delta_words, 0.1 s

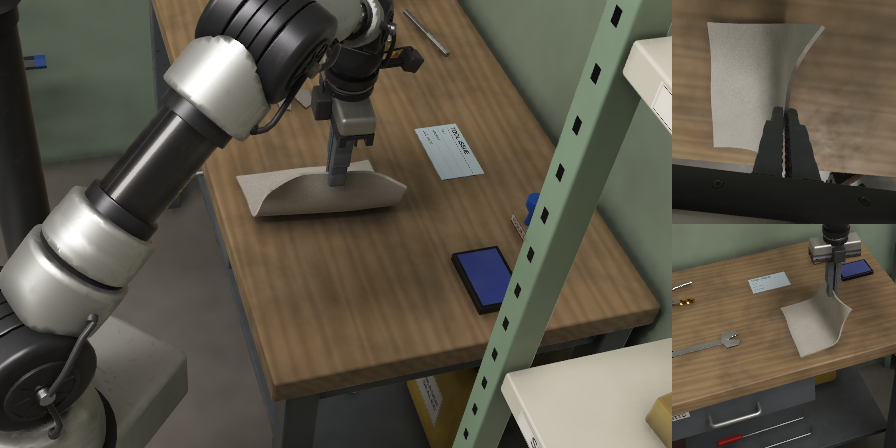R 86 935 994, -1 100 5, 21 5 -98, 4. Camera 1868, 7 72 69, 100 -9 0

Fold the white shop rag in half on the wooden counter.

R left 16 up 1 away 40 tipnear 6 ccw 4 tipright 2 close 4
